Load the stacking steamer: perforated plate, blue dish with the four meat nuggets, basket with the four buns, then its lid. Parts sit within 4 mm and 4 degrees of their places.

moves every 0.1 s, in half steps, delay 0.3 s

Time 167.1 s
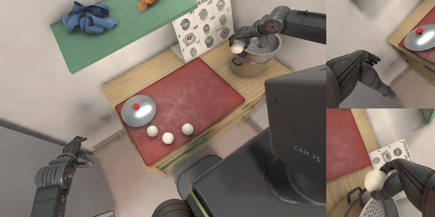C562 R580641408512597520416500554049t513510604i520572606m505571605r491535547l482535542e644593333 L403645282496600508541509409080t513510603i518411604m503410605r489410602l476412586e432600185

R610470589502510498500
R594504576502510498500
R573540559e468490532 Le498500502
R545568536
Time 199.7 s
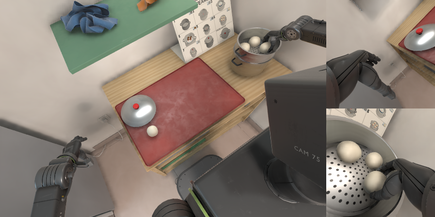C562 R620663418500600500496500600048t512507605i520568606m505567605r491536547l482535543e647596328 L403645282496600508541509409080t513510603i518411604m503410605r489410602l476412586e432600185

Rt500514499m501495499
hold
Rt500507500i500496500m500497500
Rt501500500i500501500m499500500
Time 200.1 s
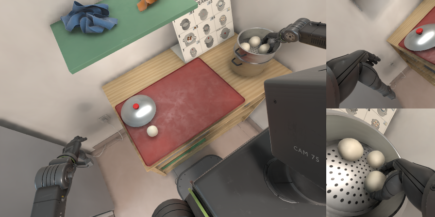C562 R620664418500600500496500600048t512507605i520568606m505567605r491536547l482535543e647596328 L403645282496600508541509409080t513510603i518411604m503410605r489410602l476412586e432600185

Rt501499500m500501500
Rt500498500i500502500m500502500
Rt500498500i500502500m500502500
Rt500497500i500503500m500503500
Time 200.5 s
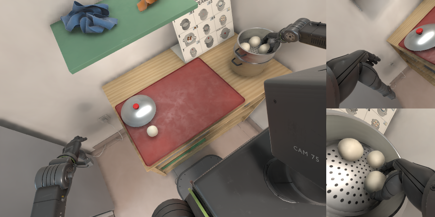C562 R620664418500600500496500600051t512506605i520569606m504568606r491536547l482535543e647596328 L403645282496600508541509409080t513510603i518411604m503410605r489410602l476412586e432600185

Ri500503500m500503500
Rt500499500
R500496498
R500488498t500501500
R500476500
R500460498
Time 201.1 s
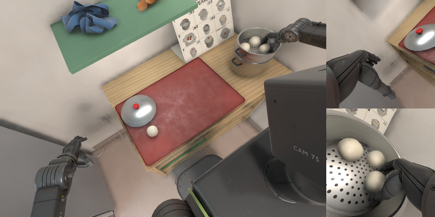C562 R620664418500600500496500600057t512503605i520573606m505572605r491536547l482535543e647596328 L403645282496600508541509409080t513510603i518411604m503410605r489410602l476412586e432600185

R500452498i500502500m500503500r500500503l500500502
R500448498r500499503l500499503
R500456498m501503500r500498506l500498505
Rr500499504l500499503
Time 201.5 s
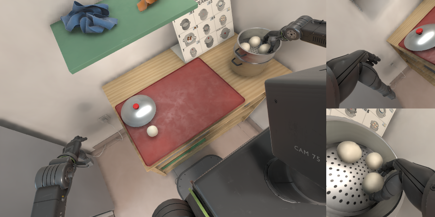C562 R620659418500600500496500600057t512503605i520573606m505572605r491536547l482535543e648596327 L403645282496600508541509409080t513510603i518411604m503410605r489410602l476412586e432600185

Rr500500503
Rt501500500r500500502l501500501
Rl501500501
Rr500500502
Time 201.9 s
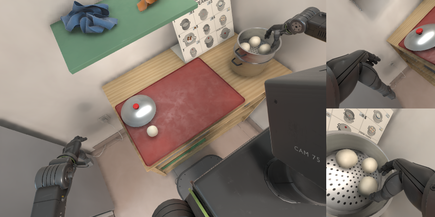C562 R620653418500600500496500600059t512504605i520575606m505575605r491534553l482533547e649596326 L403645282496600508541509409080t513510603i518411604m503410605r489410602l476412586e432600185

Rl500500501
R500498498r500500501l500500501
R499498496l500500501
Rl500500501
hold
R500498498
hold
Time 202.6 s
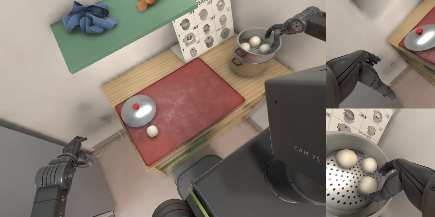C562 R619653418500600500496500600059t513504605i520575606m506575605r492534555l482533549e649596326 L403645282496600508541509409080t513510603i518411604m503410605r489410602l476412586e432600185

hold
R498476498
R495452495
R481426486500496500500
R459420471500492500500
R427440451500486500500
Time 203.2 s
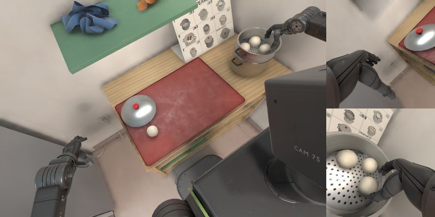C562 R619651418500600500496500600059t513504605i520575606m506575605r492534555l482533550e649596325 L403645282496600508541509409080t513510603i518411604m503410605r489410602l476412586e432600185

R398470435500480500500
R378504422500476500500
R369524416498474500500e495504503
R366534411498474502500
